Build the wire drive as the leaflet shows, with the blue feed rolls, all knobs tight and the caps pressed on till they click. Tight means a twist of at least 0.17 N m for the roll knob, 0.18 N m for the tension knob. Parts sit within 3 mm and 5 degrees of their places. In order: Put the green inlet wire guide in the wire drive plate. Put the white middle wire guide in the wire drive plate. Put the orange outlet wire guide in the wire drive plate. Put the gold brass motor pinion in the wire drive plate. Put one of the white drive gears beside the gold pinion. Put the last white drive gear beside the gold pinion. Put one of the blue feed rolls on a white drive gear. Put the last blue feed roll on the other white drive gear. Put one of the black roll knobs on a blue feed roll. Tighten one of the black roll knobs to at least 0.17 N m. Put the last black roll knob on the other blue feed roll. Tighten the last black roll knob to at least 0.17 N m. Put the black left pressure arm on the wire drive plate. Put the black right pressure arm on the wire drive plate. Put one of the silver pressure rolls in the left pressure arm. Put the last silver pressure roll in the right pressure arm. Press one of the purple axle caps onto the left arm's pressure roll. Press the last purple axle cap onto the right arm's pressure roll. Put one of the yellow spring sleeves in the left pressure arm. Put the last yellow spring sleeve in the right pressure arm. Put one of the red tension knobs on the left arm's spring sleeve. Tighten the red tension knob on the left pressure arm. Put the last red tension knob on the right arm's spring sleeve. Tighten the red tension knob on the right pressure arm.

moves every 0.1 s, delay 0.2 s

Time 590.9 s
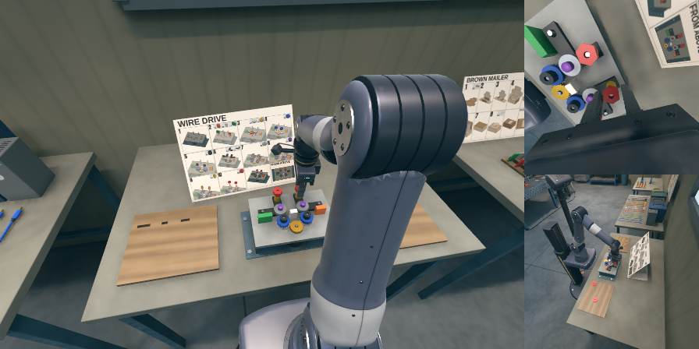C546 R530640372500600500481500598036e531533302 E490546

R500500499500444500500
R501500500500444500500
R500500500501448500500
R500499500501467500500
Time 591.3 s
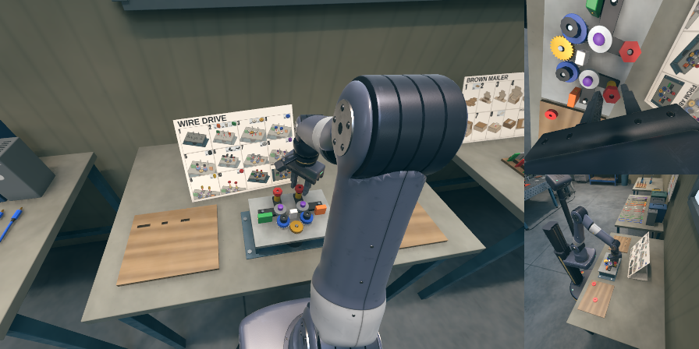C546 R530640372500600499414500552036e531533302 E490546

R500499499500488500500
hold
R501500500500501500464
hold
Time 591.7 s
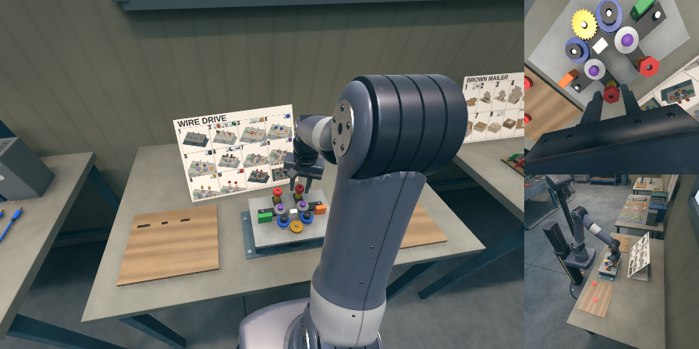C546 R530640372500600500403500525036e531533302 E490546

R500500499500500500500
hold
R500500499500504500500
R500500499500523500500
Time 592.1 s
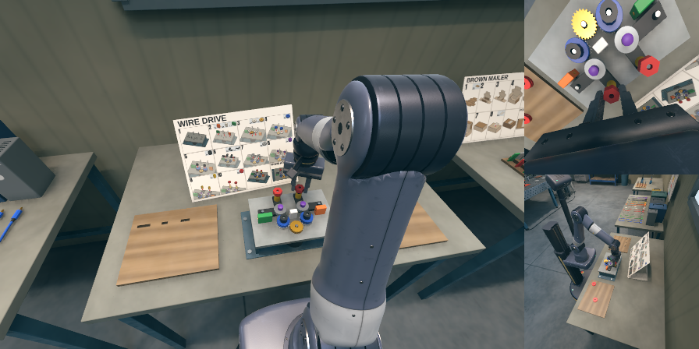C546 R530640372500600500403500525029e531533302 E490546

R500500499500544500500
R500500499500554500500
R500500499500556500500
R500500499500555500500
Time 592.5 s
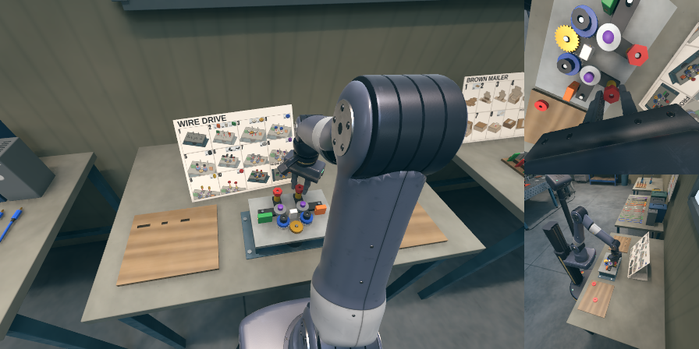C546 R530640372500600500431500572029e531533302 E490546

R500500499500556500500
R500500499500555500500
R500500499500556500500
R500500500500556500500
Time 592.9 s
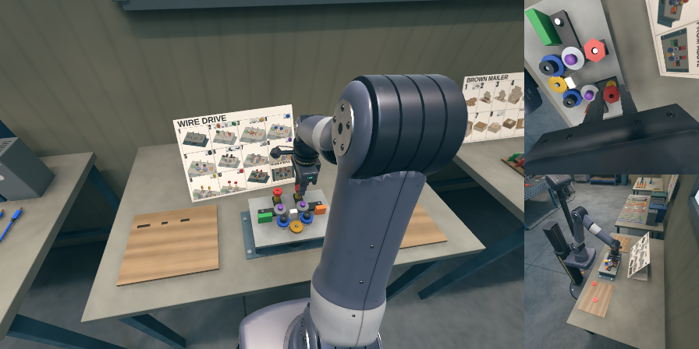C546 R530640372500600500506500600029e531533302 E490546

R500500500500556500500
R500500500500556500500
R500500500500556500500
R500500500500555500500
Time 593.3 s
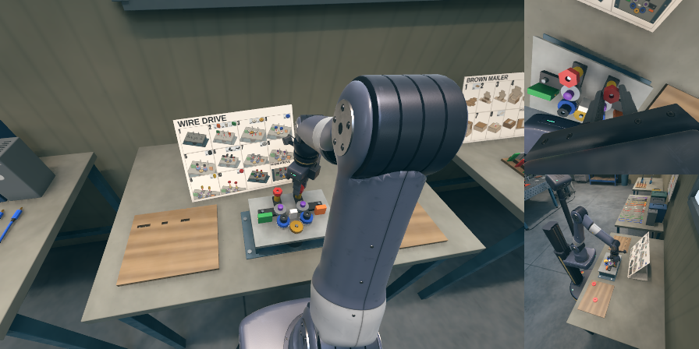C546 R530640372500600500579500561029e531533302 E490546

R500500500500555500500
R500500500500556500500
R501500500500556500500
R501500500500555500500
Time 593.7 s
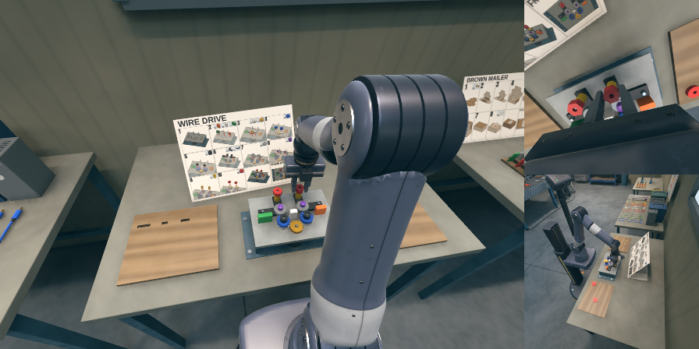C546 R530640372500600500599500483029e531533302 E490546

R501500500500556500500
R501500500500556500500
R501500500500556500500
R501500500500555500500
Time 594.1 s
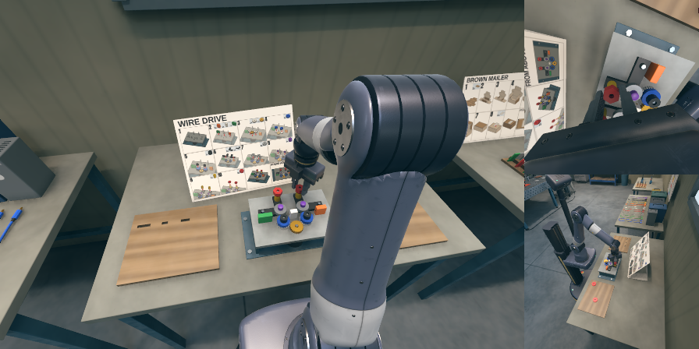C546 R530640372500600500553500415029e531533302 E490546

R501500500500555500500
R501500499500556500500
R501500499500552500500
R501500499500533500500
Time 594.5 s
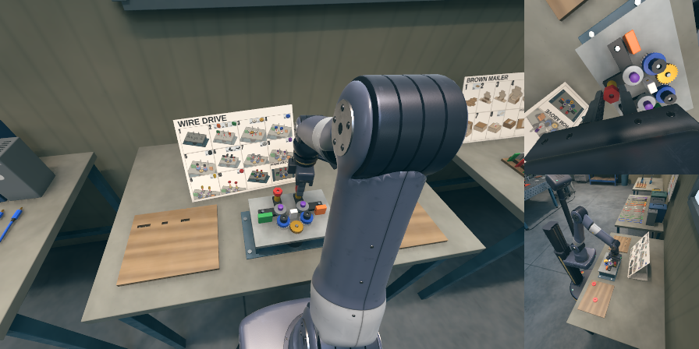C546 R530640372500600500473500404029e531533302 E490546

hold
R501500499500502500500
hold
R501500499500500500515
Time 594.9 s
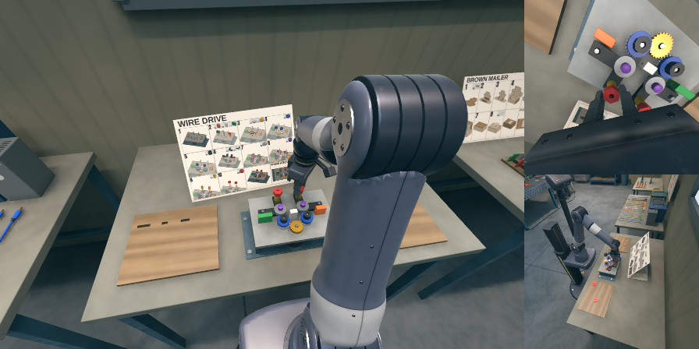C546 R530640372500600500446500416029e531533302 E490546

R501500499500500500507
hold
hold
R500499500500496500500
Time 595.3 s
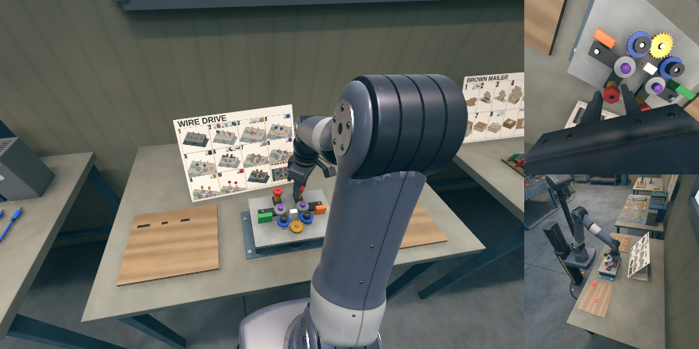C546 R530640371500600500446500416036e531533302 E490546

R500499500500476500500
R500499499500455500500
R500500499500446500500
R500500500500445500500
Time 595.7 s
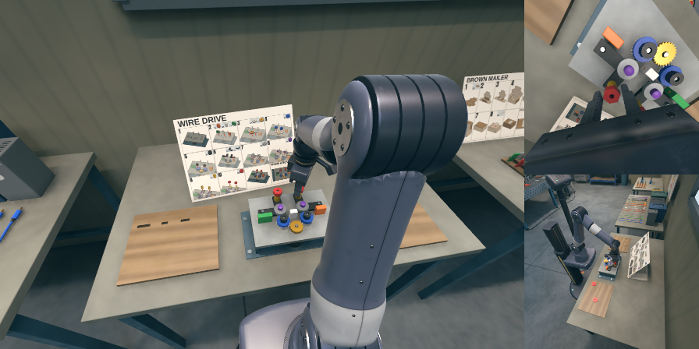C546 R530640371500600500478500402036e531533302 E490546

R500500500500444500500
R501499499500444500500
R501499499500445500500
R501500500500444500500
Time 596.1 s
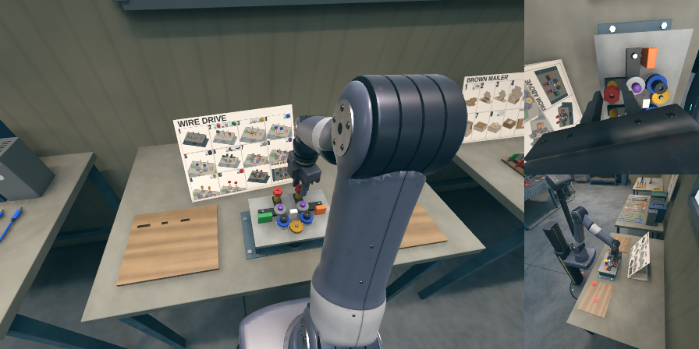C546 R530640372500600500557500418036e531533302 E490546

R500500500500445500500
R501500500500444500500
R501500499500444500500
R501500499500444500500
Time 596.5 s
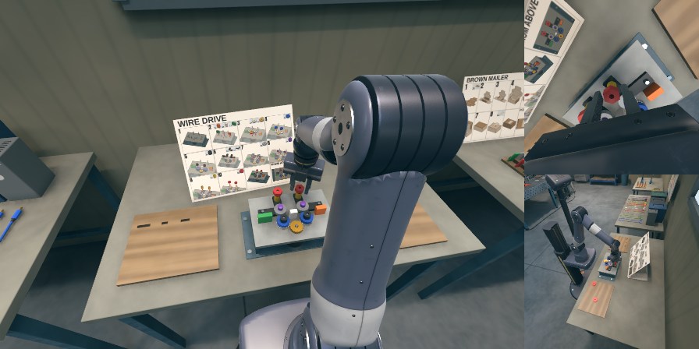C546 R530640372500600500599500488036e531533302 E490546

R500499499500444500500
R500499500500445500500
R501499500500444500500
R501500500500444500500
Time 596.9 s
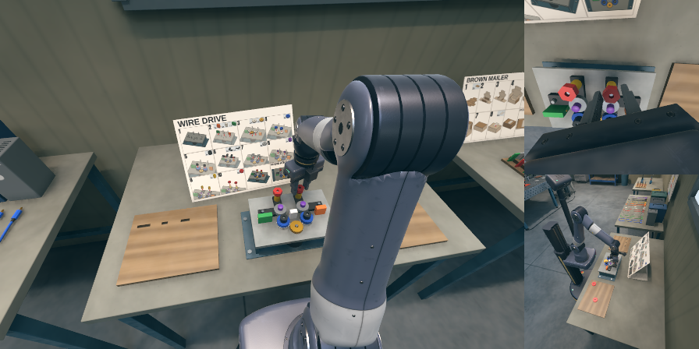C546 R530640372500600500576500565036e531533302 E490546

R501500500500444500500
R500500500500444500500
R500499499500444500500
R500499499500445500500
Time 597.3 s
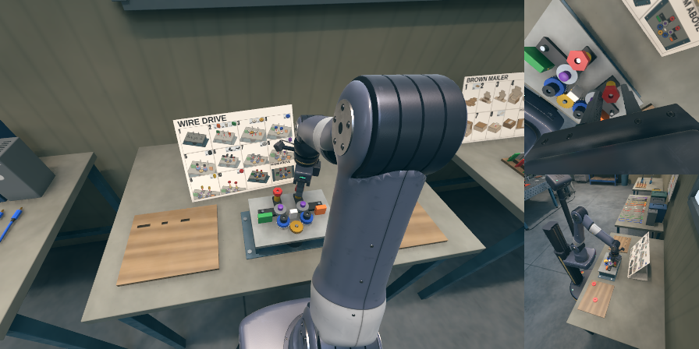C546 R530640372500600500502500600036e531533303 E490546

R500499499501445500500
R500500500501444500500
R500500500500444500500
R500500500500448500500
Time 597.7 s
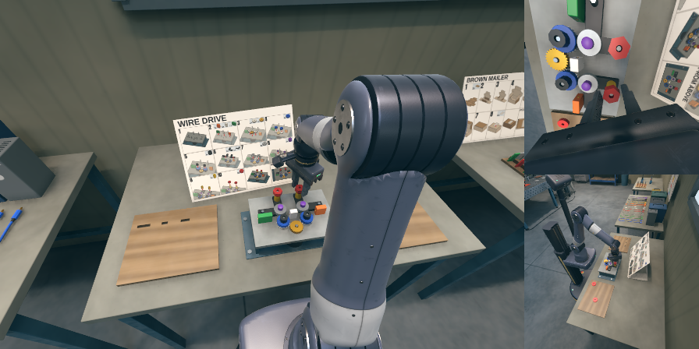C546 R530640372500600500427500569036e531533302 E490546

R501500499500468500500
R501499499500488500500
hold
R500500500500500500464
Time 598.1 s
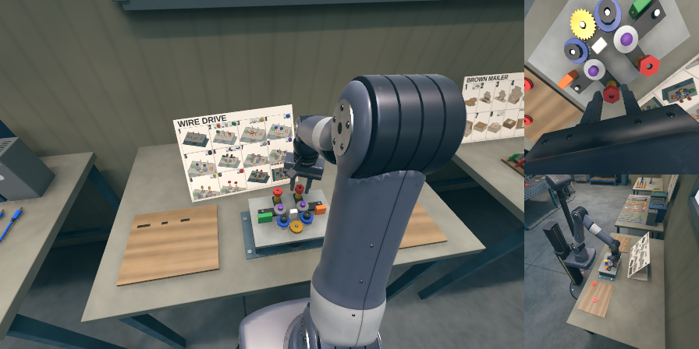C546 R530640372500600500403500525036e531533302 E490546

R500500499
hold
hold
R500499499500504500500
